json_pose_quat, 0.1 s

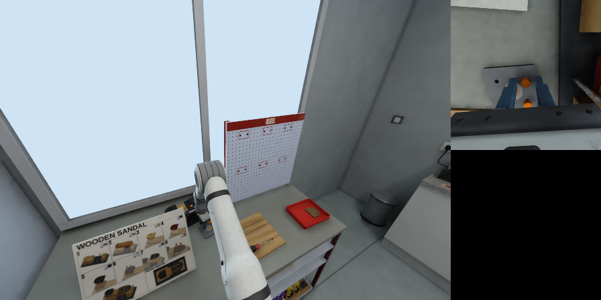R 644 -32 29, 0 0 -100, 98 18 0, 30. Base. Camera 8 112 843, 82 -38 -43, -42 -91 0
{"arm": {"position": [0.644, -0.032, 0.029], "rotation": [0.001, 0.641, 0.767, 0.000], "gripper": 0.030}, "base": [0.000, 0.000, 0.000]}

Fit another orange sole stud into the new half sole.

{"arm": {"position": [0.644, -0.032, 0.030], "rotation": [0.001, 0.643, 0.766, 0.000], "gripper": 0.000}}
